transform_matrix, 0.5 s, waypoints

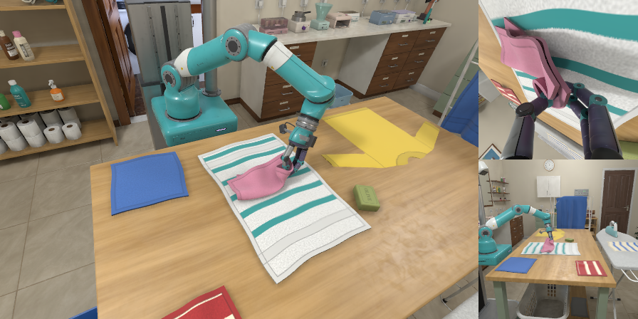R 545 170 53, 28 -47 -84, -4 87 -49, 0, tips 0 -5 122, 10 11 121, -10 5 123. Camera 937 -197 542, -66 35 -67, 43 90 5
matrix: -0.960 -0.037 0.278 0.545 -0.168 0.868 -0.467 0.170 -0.224 -0.495 -0.840 0.053; gripper: 0.000; thumb: 0.000 -0.005 0.122; index: 0.010 0.011 0.121; middle: -0.010 0.005 0.123

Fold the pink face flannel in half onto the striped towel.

matrix: -0.959 -0.031 0.283 0.544 -0.181 0.834 -0.521 0.192 -0.220 -0.551 -0.805 0.032; thumb: 0.000 0.012 0.112; index: 0.010 0.002 0.118; middle: -0.010 -0.009 0.117
